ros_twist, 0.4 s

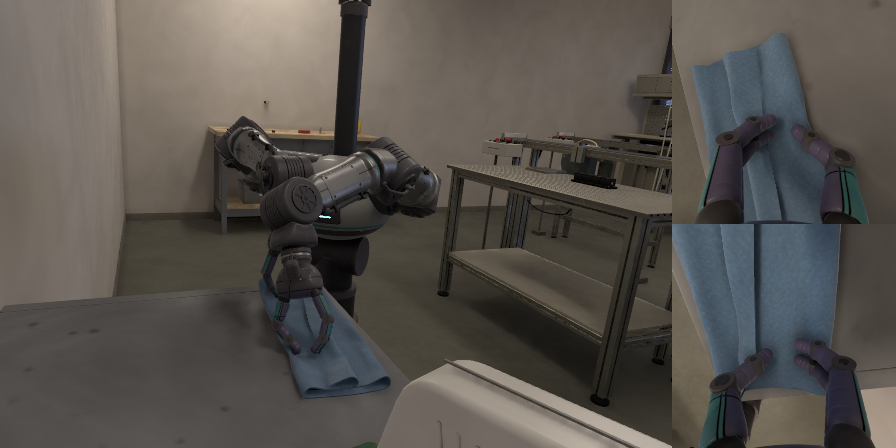R 383 85 912, 7 7 -99, 67 -74 0, 17, tips 0 -15 96, 8 14 96, -8 13 96. L 524 192 914, 35 35 -87, 36 -91 -22, 13, tips 0 12 95, 8 -12 97, -8 -13 97. Camera 988 417 1193, -89 -38 -24, -40 91 6

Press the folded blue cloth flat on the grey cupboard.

right_twist: {linear: {x: -0.007, y: 0.009, z: -0.001}, angular: {x: 0.00, y: 0.00, z: 0.00}}
right_gripper: {position: 0.039}
right_thumb: {thumb_x: 0.000, thumb_y: -0.020, thumb_z: -0.001}
right_index: {index_x: 0.000, index_y: 0.007, index_z: 0.001}
right_middle: {middle_x: 0.000, middle_y: 0.024, middle_z: -0.001}
left_twist: {linear: {x: -0.007, y: 0.012, z: 0.002}, angular: {x: -0.10, y: -0.10, z: 0.00}}
left_gripper: {position: 0.032}
left_thumb: {thumb_x: 0.000, thumb_y: 0.021, thumb_z: 0.002}
left_index: {index_x: 0.000, index_y: -0.015, index_z: 0.000}
left_middle: {middle_x: 0.000, middle_y: -0.005, middle_z: 0.000}
